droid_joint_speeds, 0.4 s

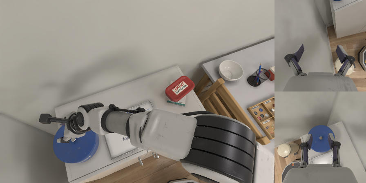R joints 127 0 73 50 -22 112, 796 -181 277, 60 29 -74, 44 -90 0, 49. L joints 141 32 117 115 -18 -24, 601 299 224, 62 -40 -67, -76 -53 -39, 96. Torso joints 690. Camera 502 -170 865, 17 -41 -90, -92 -39 1

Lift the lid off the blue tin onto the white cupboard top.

[-0.01, 0.00, 0.01, 0.04, 0.01, -0.04, 0.49, -0.02, 0.00, 0.00, 0.01, -0.01, -0.02, 0.00, -0.090]
